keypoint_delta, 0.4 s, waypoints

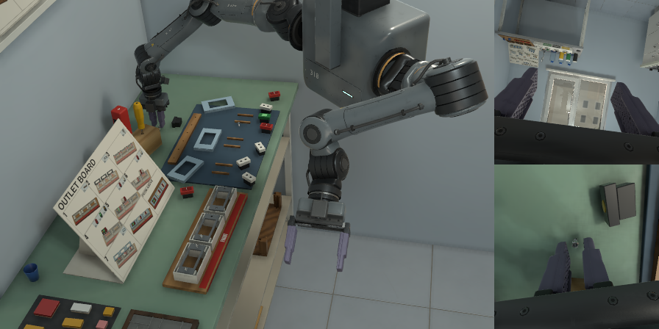R -420 1370 2006, 0 100 1, 97 0 -25, 20. L 67 983 921, -22 50 -84, 97 0 -25, 94. Base. Camera 1403, -4 62 78, 100 7 0

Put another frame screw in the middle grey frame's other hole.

R500508499499501501499501501 L500500500 B500500500
